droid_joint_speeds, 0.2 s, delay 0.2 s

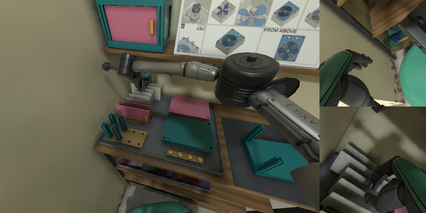R joints 101 4 -99 68 -128 80 -91, 646 32 937, 11 -4 -99, 93 -34 12, 11, tips 15 34 124, 23 60 126, 6 60 125, -10 40 66, -21 39 60. L joints -49 8 -1 86 10 10 -9, 68 249 468, 4 6 -100, -99 10 -3, 96, tips 15 12 123, 21 -106 124, 4 -106 125, -13 -107 122, -28 -104 102. Torso joints 227. Base. Head -6 36. Camera 150 -9 1281, 71 -9 -70, -11 -99 2

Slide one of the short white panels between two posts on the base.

[-0.03, 0.00, -0.02, -0.02, -0.02, -0.04, 0.01, 0.88, 0.000, 0.000, 0.000, 0.000, 0.000, 0.000, 0.000, 0.000, 0.000, 0.000, 0.000, 0.000, 0.000, 0.000, 0.000, 0.00, 0.00, 0.00, 0.00, 0.00, 0.00, 0.00, 0.00, 0.000, 0.000, 0.000, 0.000, 0.000, 0.000, 0.000, 0.000, 0.000, 0.000, 0.000, 0.000, 0.000, 0.000, 0.000, 0.000, 0.000, 0.000, 0.00, 0.00, 0.00]
